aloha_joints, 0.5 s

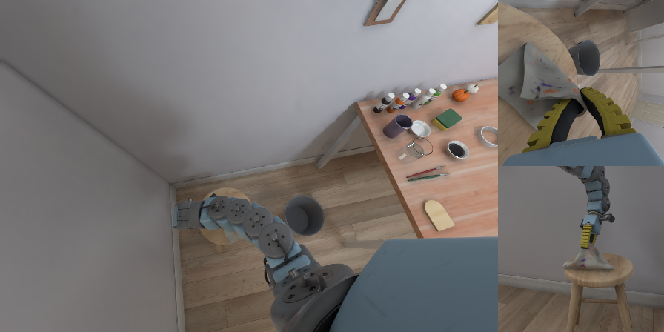R joints -56 -2 32 15 65 -39 83, 351 -123 536, -61 -41 -67, -56 -38 74, 0. Torso joints 238. Base. Camera 246 -50 1481, 17 -32 -93, -89 -46 0
[-0.977, -0.043, 0.553, 0.261, 1.132, -0.686, 1.451, 0.00, 0.238, 0.000, 0.000, 0.000]

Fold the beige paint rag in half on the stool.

[-0.987, -0.040, 0.550, 0.257, 1.122, -0.688, 1.446, 0.00, 0.238, 0.000, 0.000, 0.000]
